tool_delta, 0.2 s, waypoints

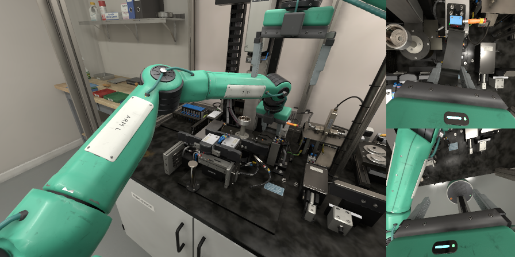R 198 87 393, 0 100 0, 83 0 -55, 110. L 318 355 611, 25 93 27, 73 0 -68, 46. Camera 585, 0 50 87, 100 0 0

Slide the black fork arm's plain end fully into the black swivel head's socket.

R500500500500500500500 L498499508500491501490
